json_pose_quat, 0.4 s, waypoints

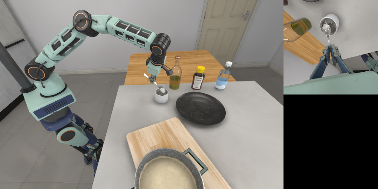R 488 -398 1076, 26 38 -89, -90 -23 -36, 8. Camera 8 -841 1511, 50 58 -64, 72 -69 -6
{"arm": {"position": [0.488, -0.398, 1.076], "rotation": [0.235, -0.785, 0.574, 0.008], "gripper": 0.008}}

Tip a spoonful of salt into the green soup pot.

{"arm": {"position": [0.489, -0.404, 1.085], "rotation": [0.346, -0.679, 0.647, -0.004], "gripper": 0.000}}
